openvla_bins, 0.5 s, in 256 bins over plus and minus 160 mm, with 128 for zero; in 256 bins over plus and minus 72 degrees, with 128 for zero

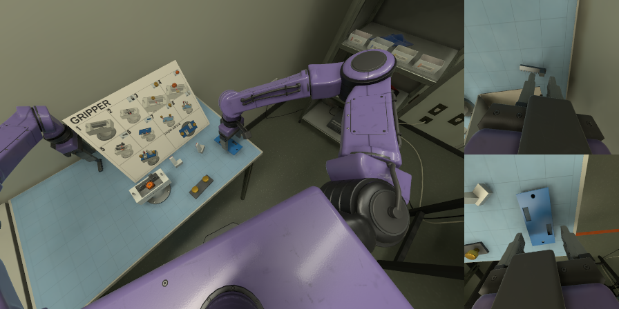R -2 -59 699, 0 50 87, 66 -65 37, 76. L -576 2 657, 0 50 86, -47 -76 44, 28. Camera 627, 0 -50 -87

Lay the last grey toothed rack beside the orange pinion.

128 128 128 128 128 128 206 127 136 142 128 128 127 75
